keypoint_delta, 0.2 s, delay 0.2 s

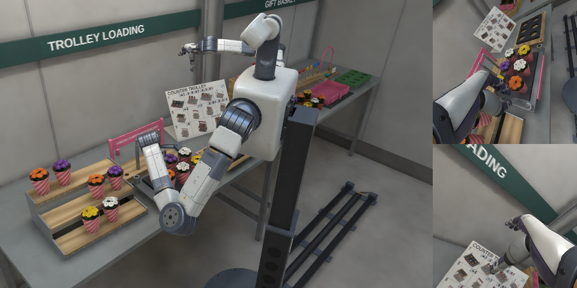R -121 647 1829, -26 91 33, -56 -43 71, 96, tips 15 -12 123, 21 106 124, 4 106 125, -13 107 122, -28 104 102. L -179 887 1207, 1 100 2, -6 2 -100, 9, tips 15 -34 124, 23 -58 125, 6 -59 125, -9 -40 60, -20 -38 54. Base. Camera 1132, 3 53 85, 100 -6 0

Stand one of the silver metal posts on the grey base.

R500500500 L501511500499500509498500490t502484494i498509497m500507497r500500500l501500500 B500500500
